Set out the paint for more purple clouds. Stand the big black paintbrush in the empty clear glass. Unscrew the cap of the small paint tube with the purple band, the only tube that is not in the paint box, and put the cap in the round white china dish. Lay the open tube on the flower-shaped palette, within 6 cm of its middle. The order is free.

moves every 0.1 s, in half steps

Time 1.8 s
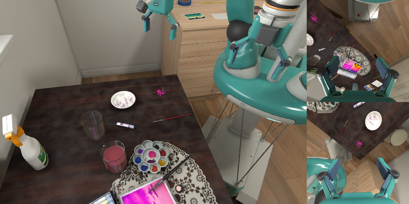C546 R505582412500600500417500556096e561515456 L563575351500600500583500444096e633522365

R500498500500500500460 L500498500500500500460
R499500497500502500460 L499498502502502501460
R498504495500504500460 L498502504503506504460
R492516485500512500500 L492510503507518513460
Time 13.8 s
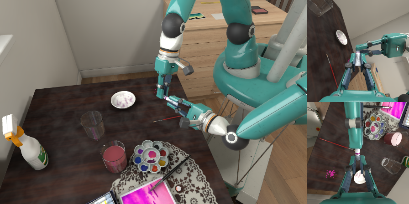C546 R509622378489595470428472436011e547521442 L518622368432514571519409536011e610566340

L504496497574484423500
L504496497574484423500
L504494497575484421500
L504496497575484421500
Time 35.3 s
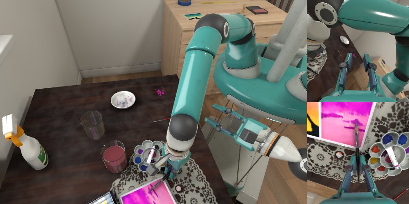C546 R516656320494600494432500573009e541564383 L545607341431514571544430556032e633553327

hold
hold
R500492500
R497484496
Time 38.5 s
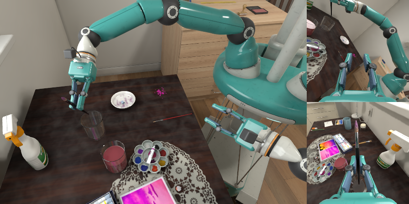C546 R443609350494547412400500506008e513567427 L545607341431514571544430556032e633553327

R503560513
R505572518498500499500
R505574521
R504566520
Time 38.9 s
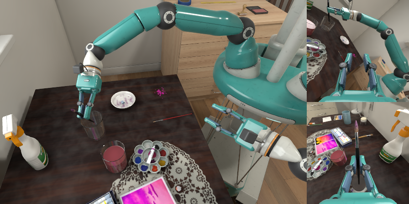C546 R444625353494546412400500506008e511572429 L545607341431514571544430556032e633553327

R502552514
R500536509
R501522507
R500512504
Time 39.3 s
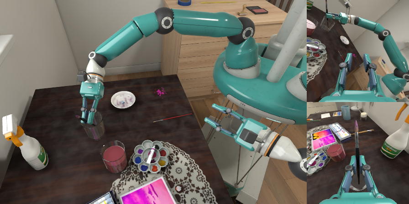C546 R444633355494546412400500506008e509577429 L545607341431514571544430556032e633553327

R501504503
hold
hold
hold
R500496500500500500522
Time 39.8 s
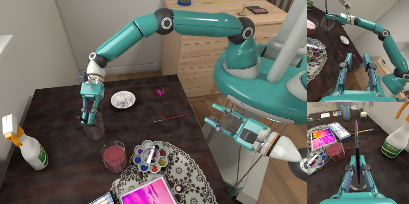C546 R444633355494546412400500507008e509577429 L545607341431514571544430556032e633553327

hold
hold
hold
R501496503
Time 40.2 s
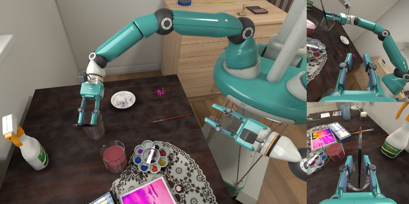C546 R444633355494547412400500507030e509578429 L545607341431514571544430556032e633553327

hold
R501494503
R500492504
R501484512
R501474525
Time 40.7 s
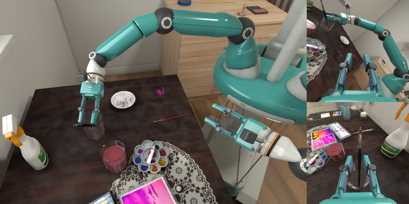C546 R444633356494547412400500507030e509576430 L545607341431514571544430556032e633553327

R501458538
R504444551
R506428559
R506418563
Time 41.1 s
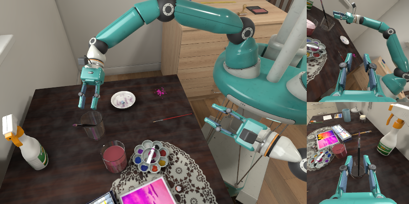C546 R444624365494546412400500507030e511566437 L545607341431514571544430556032e633553327

R505418561
R505430554
R505448540
R504468524
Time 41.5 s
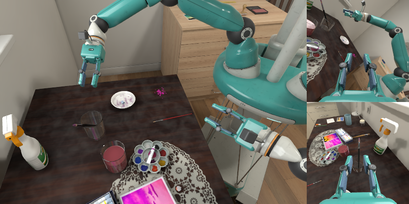C546 R445607378494547412400500507030e515556444 L545607341431514571544430556032e633553327

R503484513
hold
hold
hold
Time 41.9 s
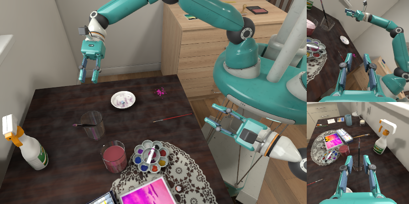C546 R445606379494547412400500507030e515555444 L545607341431514571544430556032e633553327

hold
hold
hold
hold
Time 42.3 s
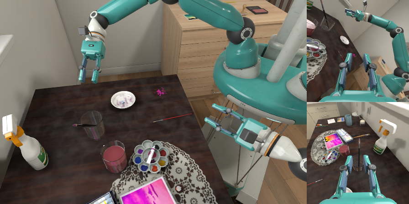C546 R445606379494547412400500507030e515555444 L545607341431514571544430556032e633553327

hold
hold
hold
hold
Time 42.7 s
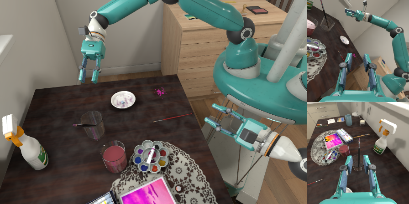C546 R445606379494547412400500507030e515555444 L545607341431514571544430556032e633553327

done
